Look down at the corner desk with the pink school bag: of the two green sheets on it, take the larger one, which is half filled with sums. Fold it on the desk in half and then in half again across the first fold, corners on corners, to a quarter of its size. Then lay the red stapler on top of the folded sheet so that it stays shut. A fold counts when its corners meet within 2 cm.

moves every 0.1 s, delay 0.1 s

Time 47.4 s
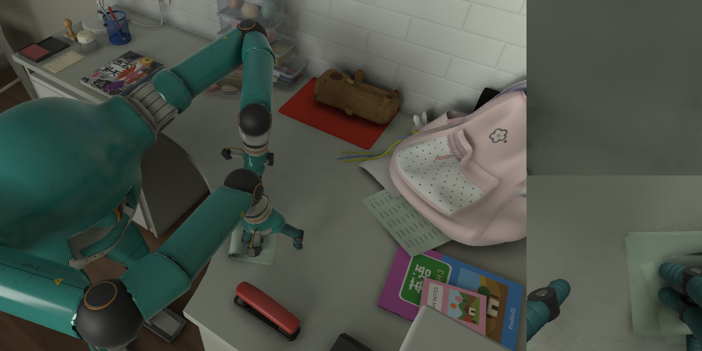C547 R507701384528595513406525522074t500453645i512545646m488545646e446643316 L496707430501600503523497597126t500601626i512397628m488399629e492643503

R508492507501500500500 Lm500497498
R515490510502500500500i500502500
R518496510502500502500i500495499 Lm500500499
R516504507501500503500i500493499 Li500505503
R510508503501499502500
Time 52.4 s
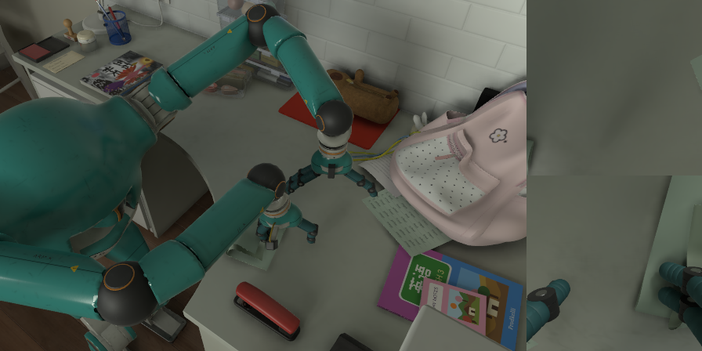C547 R514702389523596516404519522075t500453645i512545647m488545646e449646325 L539695414507600499599493485126t500601626i512398628m488397628e500621479

R508481497i500504500
R506465497500502499500i500499499e499480504
R502457497500506500500i500497499e498472504 L500500500
R493460495499516502500i500497499
R483468493499525503500i500498500
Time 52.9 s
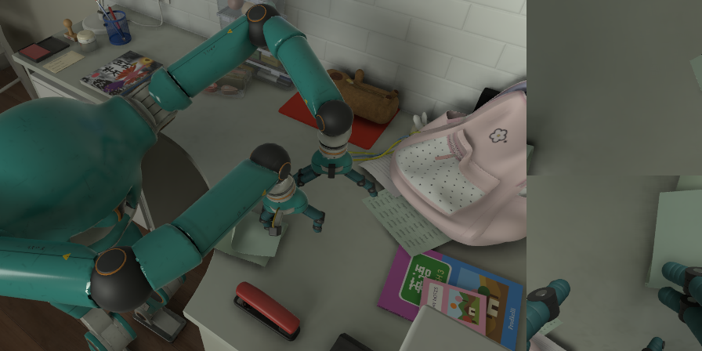C547 R516689388524596515405520526076t500453645i512548647m488546646e449638326 L539695414507600499599493485126t500601626i512398628m488397628e500621479

R474476491499528503500
R470482490499529504500
R469490495499529504500e493481496
R469497501499529504500e495483502
R468500505499529504500
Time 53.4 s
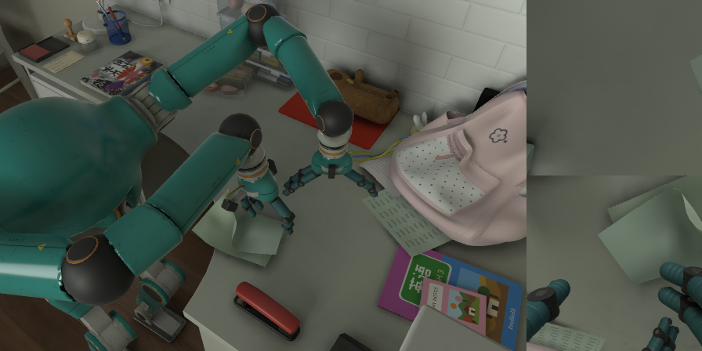C547 R503677383523597501429516569075t500453645i512546647m488546646e445627323 L539695414507600499599493485126t500601626i512398628m488397628e500621479

R465501509499529505500
R463502512499529505500
R464502514499528504500
R468503515499528504500e500489516
R471504517499529504500e500489519
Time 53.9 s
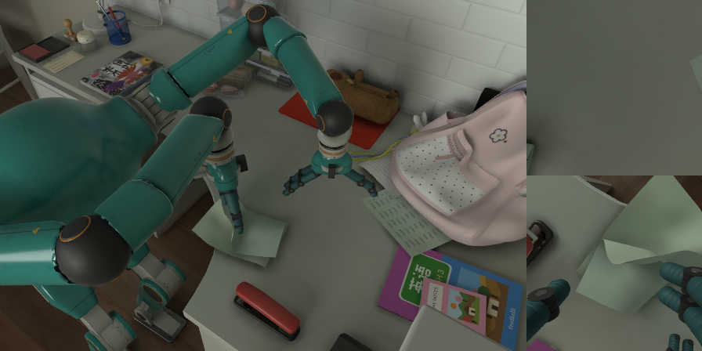C547 R482677389511599488479514597075t500453645i512546647m488546646e444621327 L539695414507600499599493485126t500601626i512398628m488397628e500622479

R473507520499529504500
R475512520499529504500
R481519516499528504500
R488524512499524504500
R495525507500513502500e505510508
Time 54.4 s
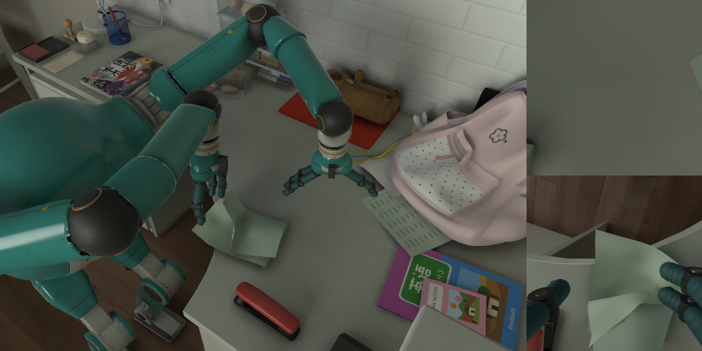C547 R469684398496599483530517594075t500453645i512546647m488546646e445619337 L539695414507600499599493485126t500601626i512398628m488397628e500621479

R499521503500504501500e503507503
R500512501
hold
hold
hold
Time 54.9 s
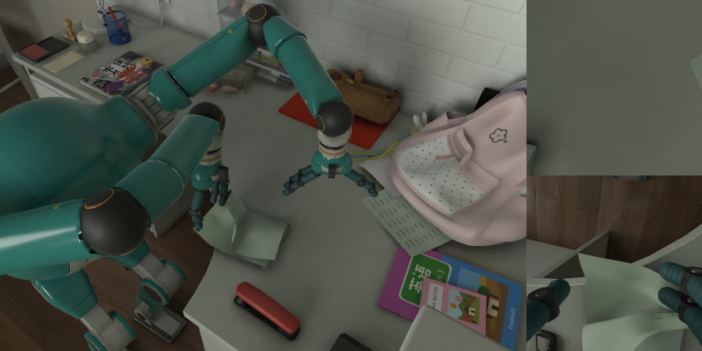C547 R468691400493598483536518591075t500453645i512546647m488546646e447623340 L539695414507600499599493485126t500601626i512398628m488397628e500621479

hold
hold
hold
hold
hold
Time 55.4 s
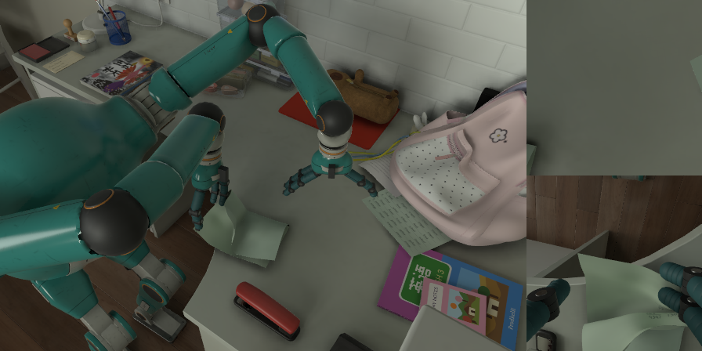C547 R468691400493598483536518591075t500453645i512546647m488546646e447623340 L539695414507600499599493485126t500601626i512398628m488397628e500621479

hold
hold
Lm500501500
Lt500497503i500504503m500504503
Lt500489510i500513510m500513510
Lt500479516i500522515m500522514
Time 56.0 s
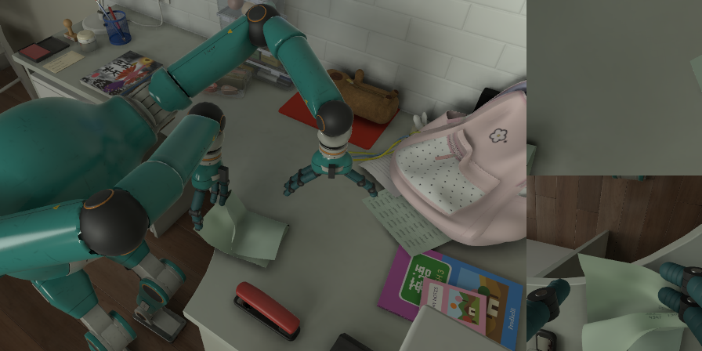C547 R468691399493598483536518591075t500453645i512546647m488546646e447622339 L539695414507600499599493485126t500601626i512398629m488399629e500621479

Lt500478516i500523515m500524515
Lt500483511i500518510m500518510
hold
hold
hold
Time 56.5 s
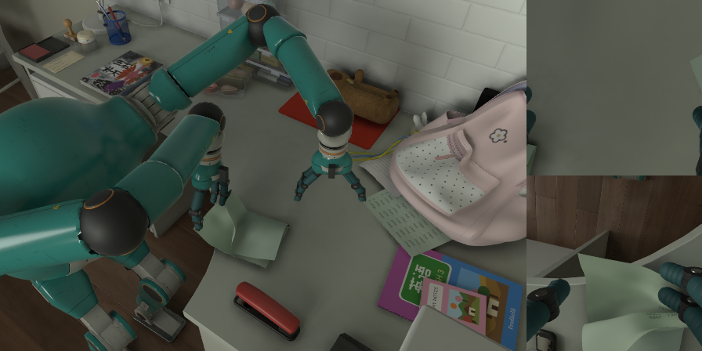C547 R468691399493598483536518591075t500453645i512546647m488546646e447622339 L539695414507600499599493485126t500576645i512425646m488425646e500621479

R500498500 Lt500499500i500502500m500502500
R500487500 Lt500491500i500510500m500510500
R501475499501499500500 Lt500488500i500513500m500512500
R507463497501492500500 Lt500489500i500512500m500512500
R515459493500484499500 Lt500492500i500512500m500511500
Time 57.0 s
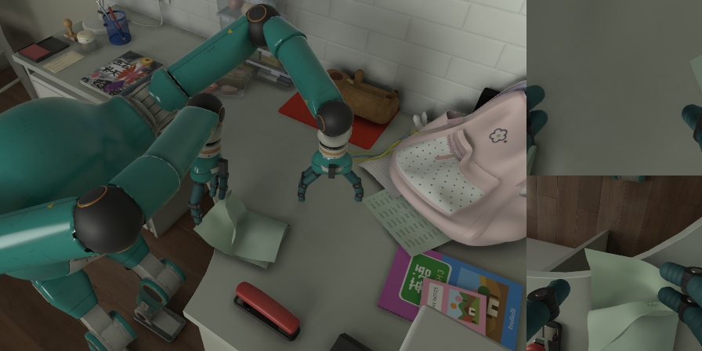C547 R468686399494599484536517592075t500453645i512546647m488546646e446620339 L539695414507600499599493485116t500567646i512434647m488434647e500621479

R523470487500477499500e495491495 Lt500493500i500512500m500511500
R530485481501472500500e499501490 L499499501t500494500i500512500m500511500
R533495478501470500500e501507487 L495495503499502501500t500494500i500512500m500511500
R533499477501470499500 L489490507499504502500t500493500i500512500m500511500
R532500477501470498500 L481485510499507503500t500492500i500510500m500512500
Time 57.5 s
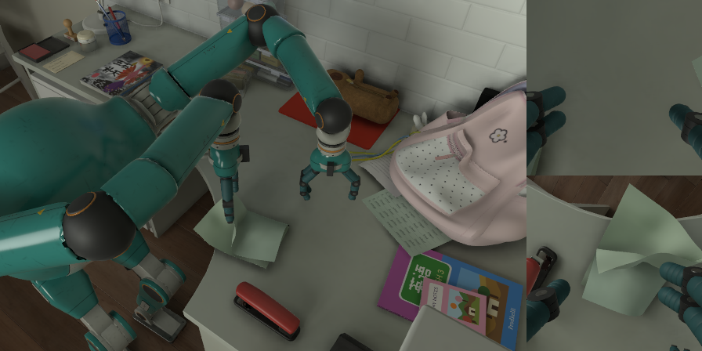C547 R483673390502599485488515598075t500453645i512546647m488546646e444618335 L538694415506600498598494483086t500555646i512453647m488452647e499622480

R531501478501469499500 L476482511498508504500t500491500i500505500m500505500
R531501478500469499500 L472483511498509505500t500491500i500504500m500505500
R530502479500469499500e500508489 L470486510499509505500t500491500i500502500
R530508481501469499500e501510490 L468488507499508504500t500501500i500503500
R529517482501470499500 L466490505499508504500t500492499i500509499m500510499
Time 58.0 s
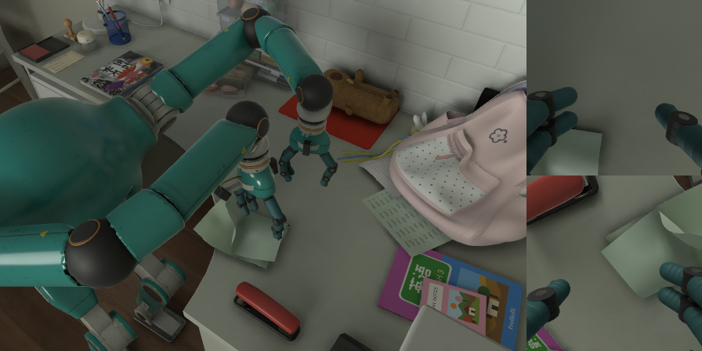C547 R500673378511599491436514576075t500453645i512546647m488546646e445624328 L523685421499600495595500468064t500543646i512461647m488461647e496630492

R525532486501471499500 L466493502499507504500t500499500i500501500m500501500
R519541491501474499500 L467495499499506504500t500489498i500506499m500507499
R509537496500484499500 L473497498499505504500t500499500i500496500m500496500
R502527499 L481499498499504503500
R500514501500499499500 L491500499
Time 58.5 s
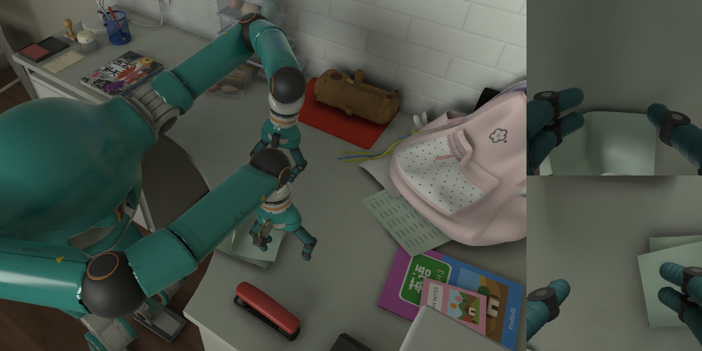C547 R510690373514599498411514543075t500453645i512546647m488546646e448636323 L506682421492599493590504457054t500537645i512466646m488465646e494636497

hold
R500500500 L500500500
hold
R500501500 L499500501t500496500i500504500m500504500
R500508503 L494502504t500495500i500505500m500505500
R500515505e502505503 L487504507501500501500t500495500
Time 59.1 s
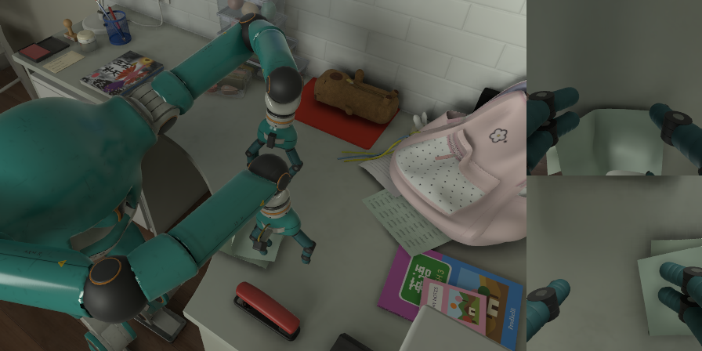C547 R510693374515599498411514543075t500453645i512546647m488546646e448639322 L505682421491599493590505456059t500539646i512463646m488462646e494636498

R499518504e501505501 L479507509502500501500i500502500m500502500
R498517501 L473510508503501501500t500491498i500506499m500507499
R498515500 L470512504503501501500t500497499i500502500m500502500
R498512500 L472514499503500501500t500501500i500500501
R499509500 L479511496502500500500i500498501m500498501
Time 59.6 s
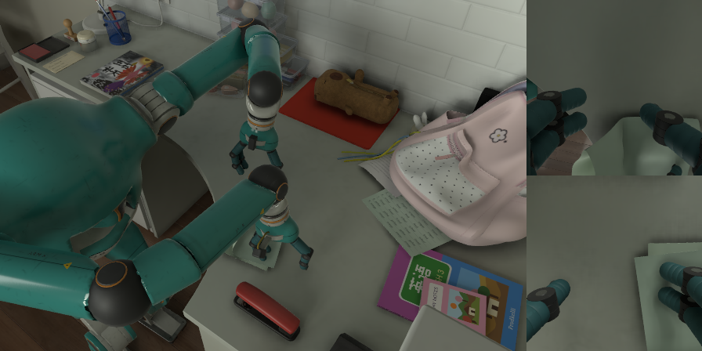C547 R510702375515599498411514543075t500453645i512546647m488546646e448642323 L493687425490599497589508456042t500529645i512470646m488470646e493641501

R500507500 L486507494501500500500
L493504496m500499500
R501506500
hold
hold
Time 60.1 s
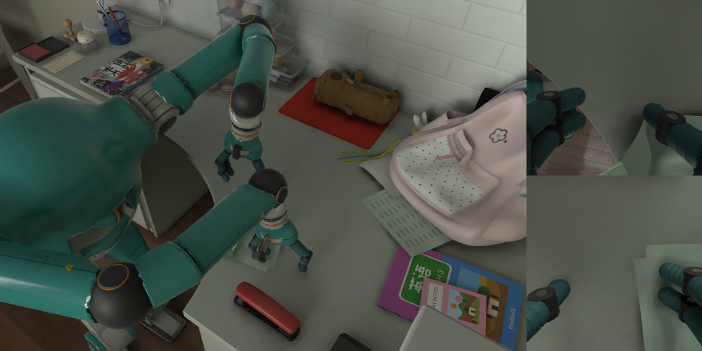C547 R509703375514599499411513543075t500453645i512545646m488545646e449643323 L486690423490599499590509456048t500533645i512468647m488468647e494638499

hold
L501500499
Ri500501502
hold
L501500500
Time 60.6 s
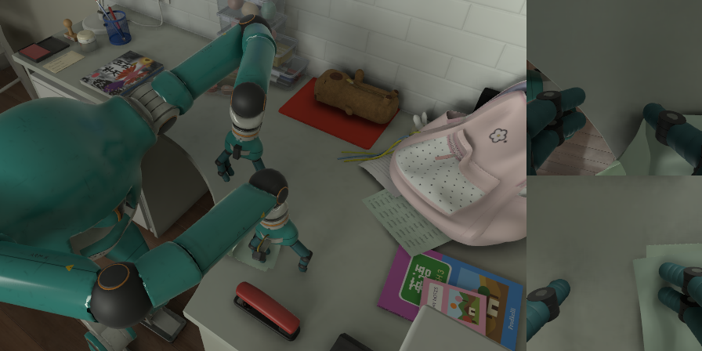C547 R509703375514599499411513543075t500453645i512545646m488545646e449643323 L486690423490599499590509456048t500533645i512468647m488468646e494638498

hold
hold
Ri500502501 L498501493
L495501485
L493500478
